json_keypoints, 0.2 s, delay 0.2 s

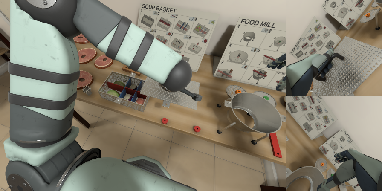R 501 -288 257, 0 0 -100, 100 0 0, 81, tips 13 -10 103, 18 89 104, 3 89 105, -11 90 102. L 443 5 123, 1 0 -100, -100 0 -1, 0, tips 51 -82 66, 19 -45 70, 4 -46 71, -10 -43 69. Base. Head 19 56. Camera 120 20 539, 52 18 -83, 33 -95 0
{"right": {"points": [501.3, -288.2, 377.4, 450.8, -288.0, 257.5, 551.4, -288.0, 257.3], "thumb": [12.6, -10.3, 103.3], "index": [17.7, 89.0, 104.3], "middle": [3.3, 89.5, 105.3], "ring": [-10.5, 89.9, 102.2]}, "left": {"points": [442.3, 4.8, 242.9, 433.0, 4.9, 122.8, 453.0, 4.9, 123.0], "thumb": [51.5, -82.0, 66.4], "index": [18.7, -44.6, 70.1], "middle": [4.2, -45.9, 70.9], "ring": [-10.1, -43.0, 68.9]}, "base": [0.0, 0.0, 0.000], "head": [0.332, 0.985]}

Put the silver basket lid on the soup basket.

{"right": {"points": [501.5, -287.1, 377.5, 451.0, -287.3, 257.6, 551.6, -287.3, 257.5], "thumb": [12.5, -10.2, 103.3]}, "left": {"points": [433.1, 102.4, 243.7, 423.4, 102.5, 123.7, 443.4, 102.2, 123.8], "thumb": [52.1, -81.7, 66.3], "index": [18.7, -44.7, 69.8], "middle": [4.2, -45.9, 70.8], "ring": [-10.1, -42.9, 68.8]}, "head": [0.333, 0.986]}
